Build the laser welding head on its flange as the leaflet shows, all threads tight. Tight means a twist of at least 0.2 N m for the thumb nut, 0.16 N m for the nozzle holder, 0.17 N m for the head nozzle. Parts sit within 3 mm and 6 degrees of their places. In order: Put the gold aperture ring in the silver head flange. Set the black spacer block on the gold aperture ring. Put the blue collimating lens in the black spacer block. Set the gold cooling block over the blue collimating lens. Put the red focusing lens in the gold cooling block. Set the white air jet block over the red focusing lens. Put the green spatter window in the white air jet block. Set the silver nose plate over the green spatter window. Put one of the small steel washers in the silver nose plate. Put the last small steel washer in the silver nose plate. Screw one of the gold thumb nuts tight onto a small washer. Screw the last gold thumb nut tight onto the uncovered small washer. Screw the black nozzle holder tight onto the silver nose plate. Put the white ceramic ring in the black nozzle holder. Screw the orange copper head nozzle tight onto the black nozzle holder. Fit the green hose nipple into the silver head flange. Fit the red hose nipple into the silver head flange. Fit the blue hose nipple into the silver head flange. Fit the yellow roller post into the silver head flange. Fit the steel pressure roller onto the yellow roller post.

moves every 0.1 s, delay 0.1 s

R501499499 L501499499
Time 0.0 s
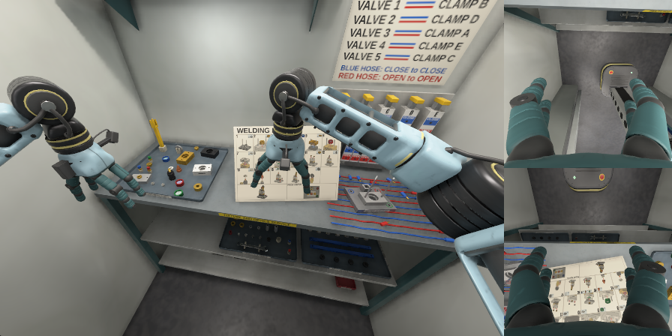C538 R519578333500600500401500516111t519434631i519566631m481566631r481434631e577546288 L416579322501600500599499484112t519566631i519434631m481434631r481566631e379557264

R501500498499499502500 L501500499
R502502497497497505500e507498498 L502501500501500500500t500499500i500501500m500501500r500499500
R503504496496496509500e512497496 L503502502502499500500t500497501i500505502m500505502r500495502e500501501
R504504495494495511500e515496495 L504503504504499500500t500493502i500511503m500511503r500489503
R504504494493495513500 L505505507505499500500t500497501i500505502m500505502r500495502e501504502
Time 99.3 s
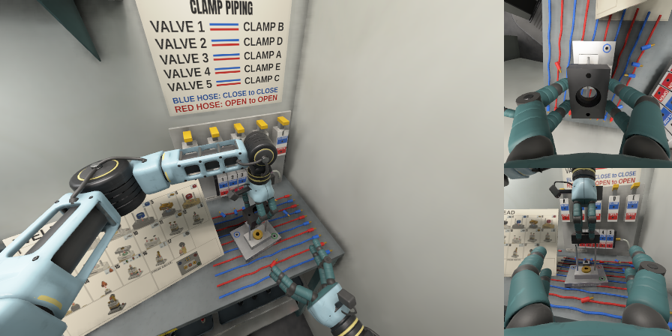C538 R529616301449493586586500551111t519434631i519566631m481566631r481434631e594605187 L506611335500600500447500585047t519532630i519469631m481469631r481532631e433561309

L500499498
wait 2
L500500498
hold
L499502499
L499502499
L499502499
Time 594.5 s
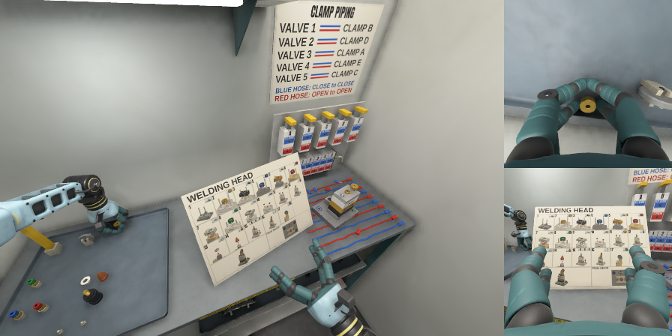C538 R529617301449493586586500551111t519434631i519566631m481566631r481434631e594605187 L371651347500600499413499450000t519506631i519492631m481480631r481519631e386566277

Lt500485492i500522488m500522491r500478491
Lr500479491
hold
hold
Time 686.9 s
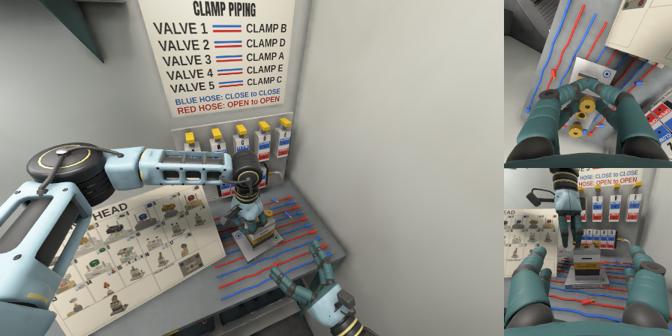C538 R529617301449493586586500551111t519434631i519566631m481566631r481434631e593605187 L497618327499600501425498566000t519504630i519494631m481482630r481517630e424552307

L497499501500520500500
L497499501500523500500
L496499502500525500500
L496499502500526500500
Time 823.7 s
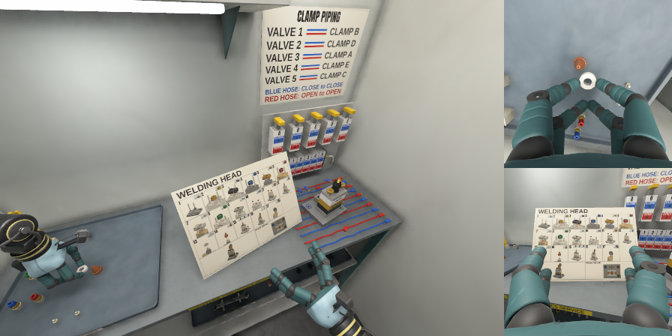C538 R529618301449493586586500551111t519434631i519566631m481566631r481434631e594606188 L371639301500600500557500418020t519518630i519482631m481493631r481506631e376560229

L520493497
L519493498
L519493497500501500500
L520493497
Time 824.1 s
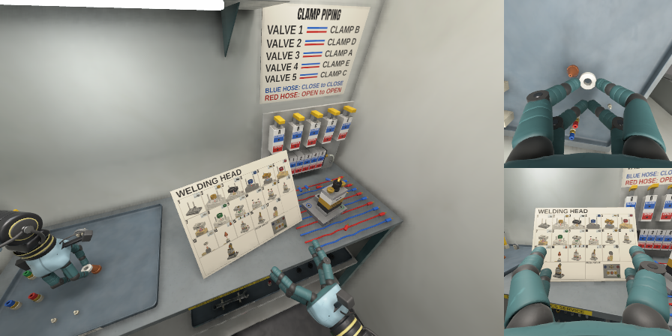C538 R529617301449493586586500551111t519434631i519566631m481566631r481434631e594605188 L377636301500600500557500418020t519518630i519482631m481493631r481506631e377559228

L521493497
L521493498
L521494498
L521494498
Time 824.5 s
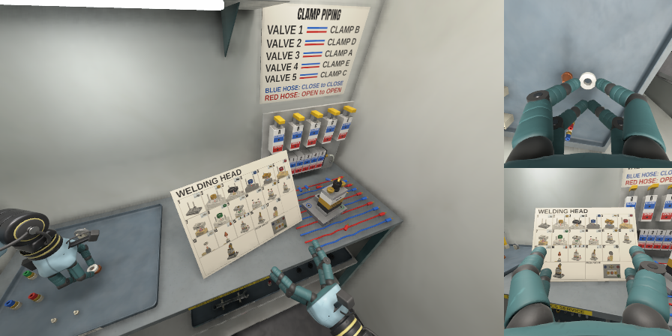C538 R529617301449493586586500551111t519434631i519566631m481566631r481434631e594605188 L383634300500600500556500417019t519518630i519482631m481493631r481506631e377558227

L520494497e501503497
L520493497
L520493497
L520493497
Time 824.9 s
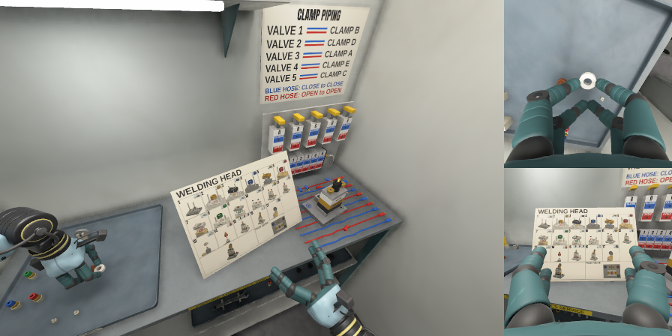C538 R529618301449493586586500551111t519434631i519566631m481566631r481434631e594605188 L389633299500600500556500417019t519518630i519482631m481493631r481506631e377560227

L520493497
L520493497
L519493498
L514495498
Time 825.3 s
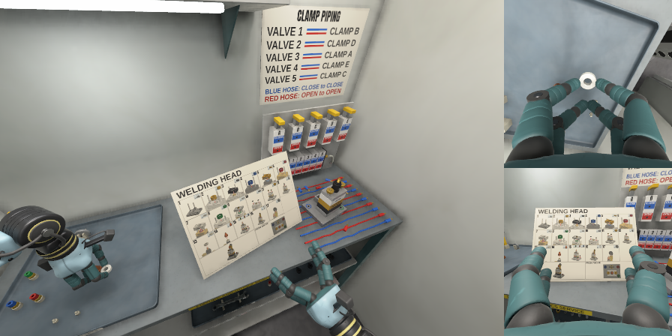C538 R529619301449493586586500551111t519434631i519566631m481566631r481434631e594606188 L396631299500600500556500417019t519518630i519482631m481493631r481506631e377559227

L509497499
hold
hold
hold
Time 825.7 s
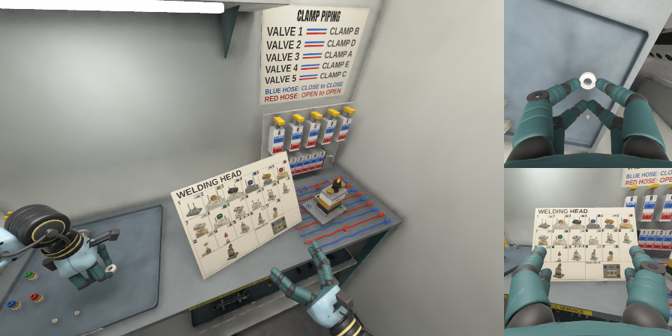C538 R529619301449493586586500551111t519434631i519566631m481566631r481434631e594606188 L398630298500600500556500417019t519518630i519482631m481493631r481506631e377559227

L503498499501500500500
L504497500
L507496500
L509495501
L512492501
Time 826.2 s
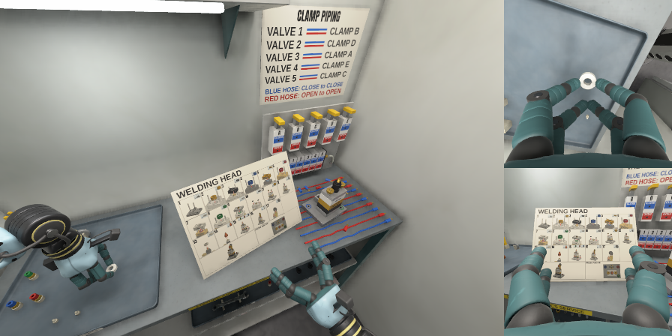C538 R529619301449493586586500551111t519434631i519566631m481566631r481434631e594606188 L399630299500600501556500417019t519518630i519482631m481493631r481506631e377559227

L514490501500501500500
L516488501
L519487502
L520486502e498503510
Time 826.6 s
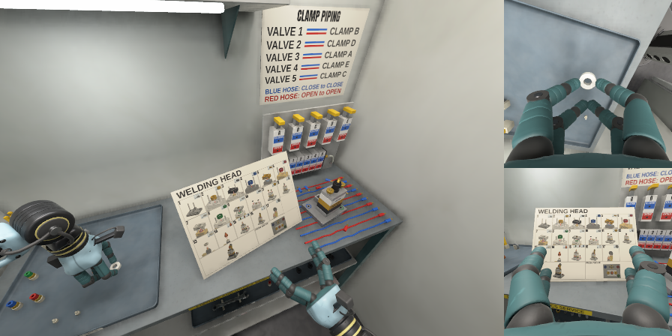C538 R529619301449493586586500551111t519434631i519566631m481566631r481434631e594606188 L404626299500600501556500417019t519518630i519482630m481493631r481506631e376559229

Re500501500 L521486502
L521487502e498504512
Re500497500 L521486502
L521487502e499504513
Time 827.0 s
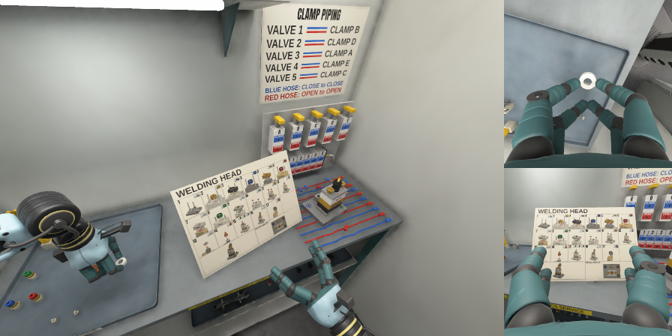C538 R529617301449493586586500551111t519434631i519566631m481566631r481434631e594606188 L410621300500600501556501417019t519518630i519482630m481493631r481506631e376558233

L521486501
L521487501
L521486501
L521486502500501500500
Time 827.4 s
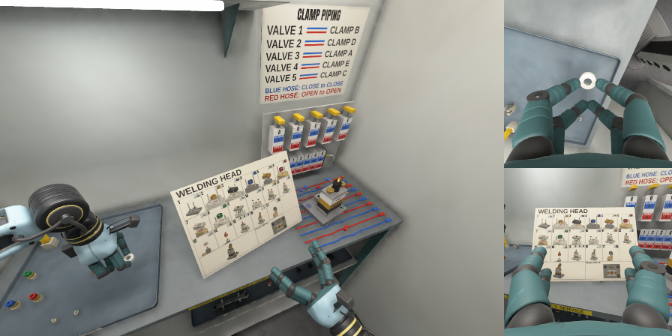C538 R529618301449493586586500551111t519434631i519566631m481566631r481434631e594605188 L416617301500600501556501417019t519518630i519482630m481493631r481506631e375559237

L521486502
L521486503
L521487503
L522487504
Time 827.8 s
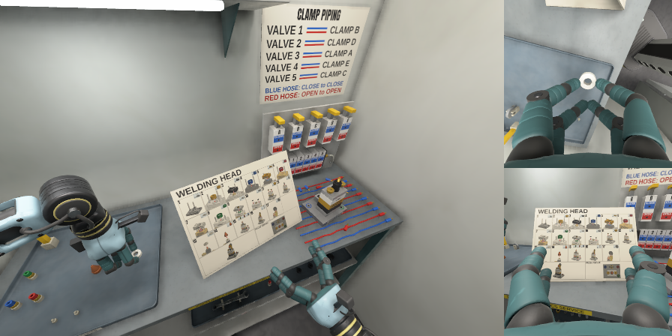C538 R529618301449493586586500551111t519434631i519566631m481566631r481434631e594605188 L423613302500600501555501416019t519518630i519482630m481493631r481506631e375558243

L522488504
L522488504
L520489504
L515492502
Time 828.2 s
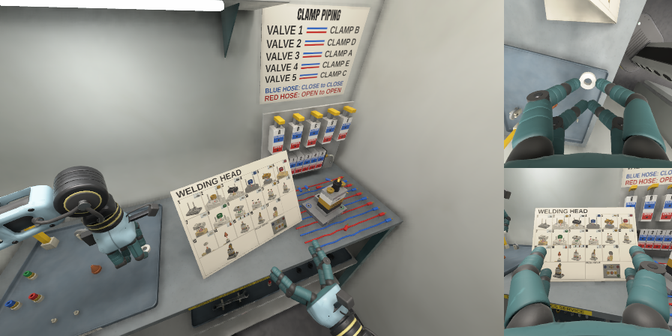C538 R529618301449493586586500551111t519434631i519566631m481566631r481434631e594605188 L429609303500600501555501416019t519518630i519482630m481493631r481506631e375557250

hold
L504498500
hold
hold
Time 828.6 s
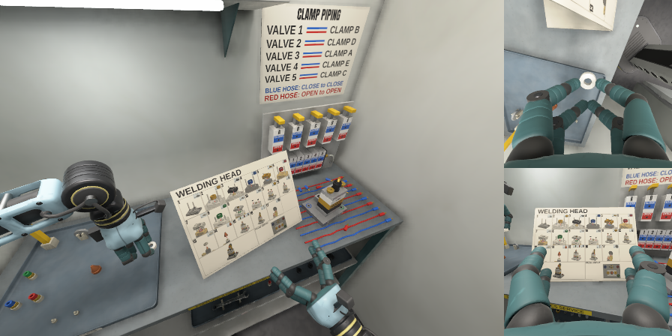C538 R529618301449493586586500551111t519434631i519566631m481566631r481434631e594605188 L432608304500600501555500416019t519518630i519482630m481493631r481506631e376557252

hold
L507496500
L514492502
L520489503
L522489504
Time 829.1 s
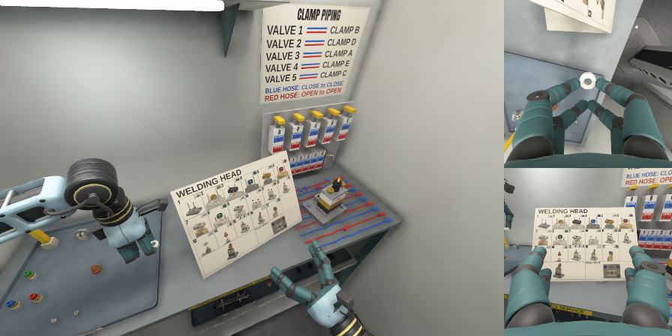C538 R529618301449493586586500551111t519434631i519566631m481566631r481434631e594605188 L436606304500600501555501416019t519518630i519482630m481493631r481506631e376556256

L523489505500501500500
L523489505
L523489505
L522489505e510490525
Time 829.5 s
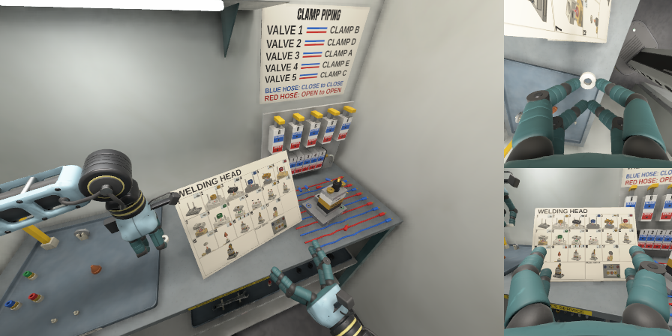C538 R529618301449493586586500551111t519434631i519566631m481566631r481434631e593605188 L442603306500600501554501416019t519518630i519482630m481493631r481506631e379555264

L522490504
L522490505501500500500
L522492505
L522493506
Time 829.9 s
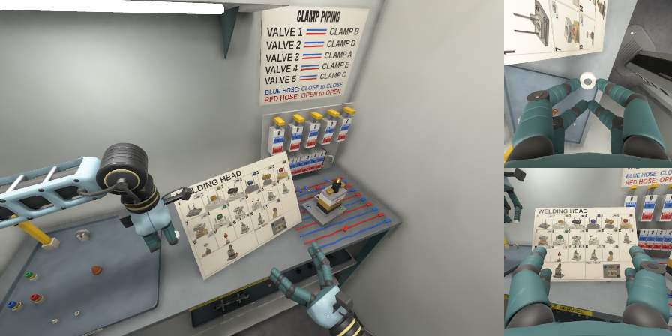C538 R529619301449493586586500551111t519434631i519566631m481566631r481434631e593606188 L449601308500600501554501416019t519518630i519482630m481493631r481506631e382553272

L522494506
L522496506
L523497507500501500500e516492523
L523498507
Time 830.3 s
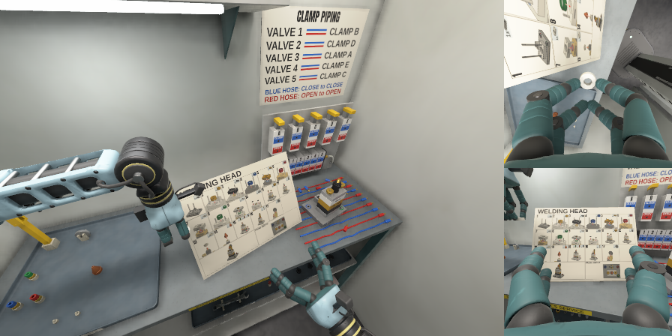C538 R529619301449493586586500551111t519434631i519566631m481566631r481434631e593606188 L455600310500600501554501416019t519518630i519482630m481493631r481506631e387552280

L524498508
L524498508
L523498508
L523498508
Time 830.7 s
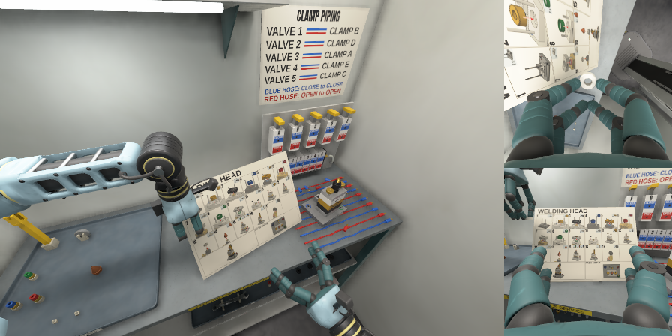C538 R529619301449493586586500551111t519434631i519566631m481566631r481434631e593606188 L464599313499600501553501415019t519518630i519482630m481493631r481506631e392549287

L523499507
L523499507
L523499507
L523499507
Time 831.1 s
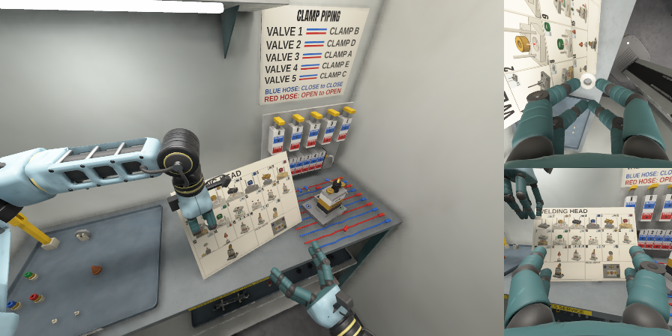C538 R529619301449493586586500551111t519434631i519566631m481566631r481434631e593606188 L470599316499600501553501415019t519518630i519482630m481493631r481506631e398548292

L524499507
L524499507
L524499507501501500500
L523498507
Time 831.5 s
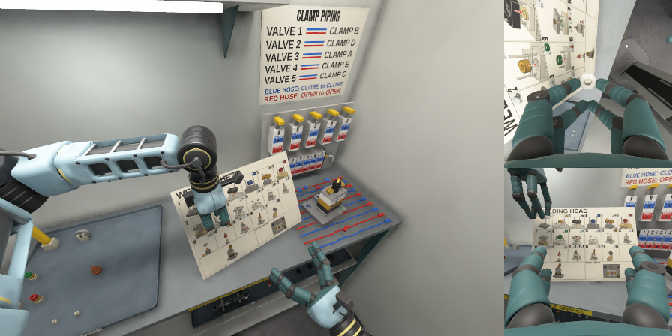C538 R529619301449493586586500551111t519434631i519566631m481566631r481434631e593606188 L477599318499600501553501415019t519518630i519482630m481493631r481506631e405548298

L523499507e521495512
L523499507
L523501507
L524501508
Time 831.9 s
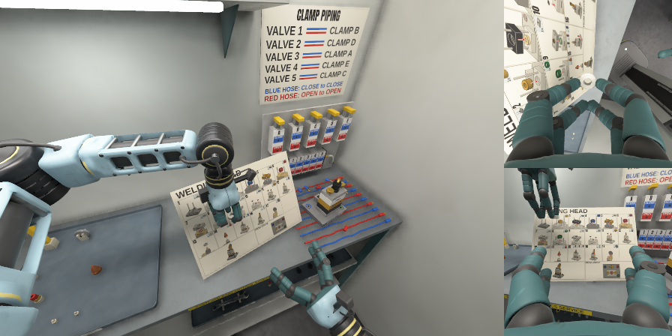C538 R529618301449493586586500551111t519434631i519566631m481566631r481434631e593605188 L484598321499600501553502415019t519518630i519482630m481493631r481506631e412546301

L524503508
L523504508
L522504508
L522504508
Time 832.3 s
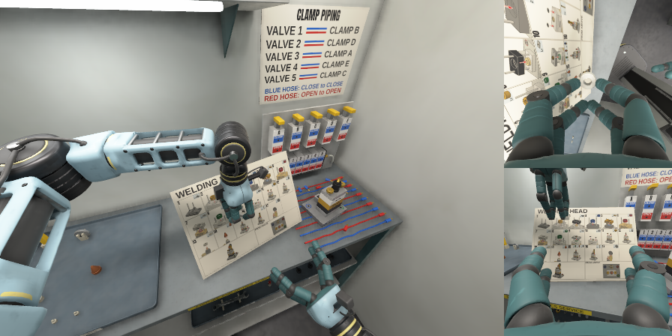C538 R529618301449493586586500551111t519434631i519566631m481566631r481434631e593605187 L492600324499600501553501415019t519518630i519482630m481493631r481506631e419546305

L522503507
L523503506
L521502505501501499500
L519502505
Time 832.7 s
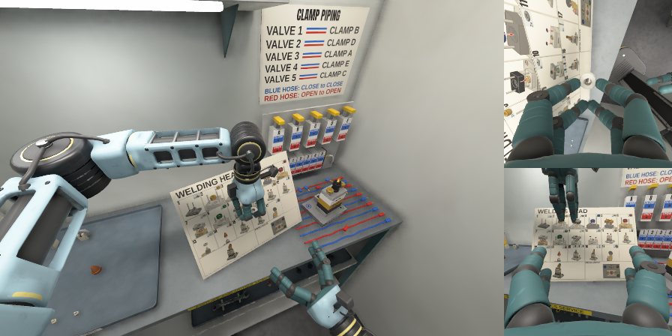C538 R529618301449493586586500551111t519434631i519566631m481566631r481434631e593605187 L499601326499600501553502415019t519518630i519482630m481493631r481506631e426546307

L516502504
L513502503
L510502503
L507501502
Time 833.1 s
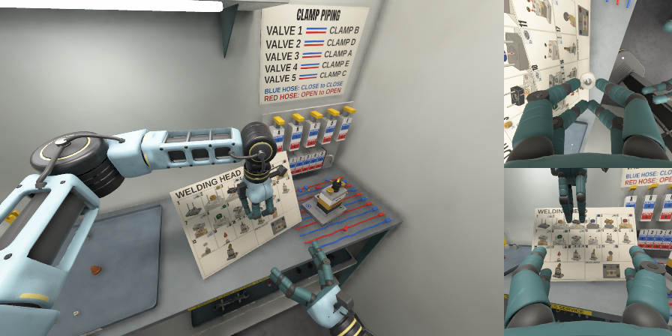C538 R529618301449493586586500551111t519434631i519566631m481566631r481434631e593605187 L504601328499600501552502415019t519518630i519482630m481493631r481506631e430547308

L504500501
hold
hold
hold
hold
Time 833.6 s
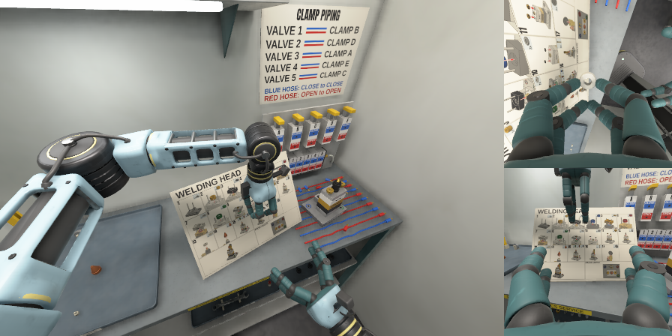C538 R529618301449493586586500551111t519434631i519566631m481566631r481434631e593605187 L505602328500600502552502415019t519518630i519482630m481493631r481506631e431547308

hold
L499500499
L498500498
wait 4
B502498500
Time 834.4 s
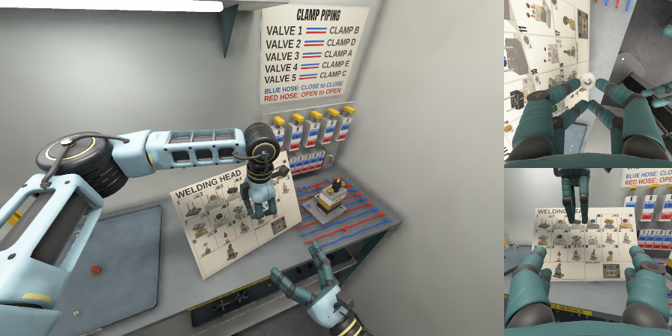C538 R529618301449493586586500551111t519434631i519566631m481566631r481434631e593605187 L504602328500600502552502415019t519518630i519482630m481493631r481506631e431547308

B506492500
B513483499
L503500501500500501500 B519473499
B526465499
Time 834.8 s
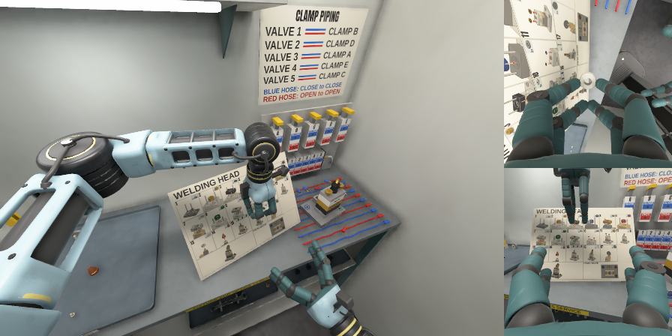C538 R530618301449493586586500551111t519434631i519566631m481566631r481434631e597606189 L505602328500600502552502415019t519518630i519482630m481493631r481506631e435547310

B531458499
B535452498
B538448498
B540446498
